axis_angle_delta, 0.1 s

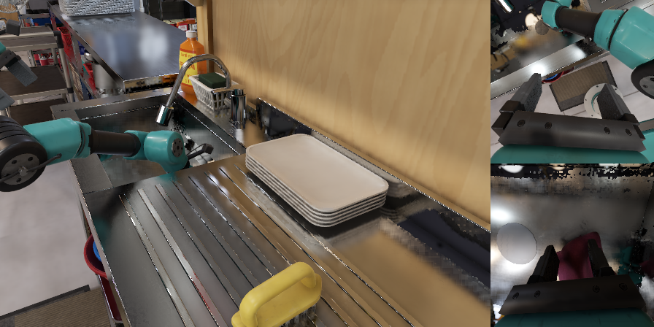R 846 178 709, 40 16 -90, 31 -95 -3, 50. L 469 199 1061, 53 -11 -84, -48 -86 -18, 94. Camera 549 -742 1337, 40 77 -49, 89 -45 1

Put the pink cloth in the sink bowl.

right position: 0.0 0.0 0.2
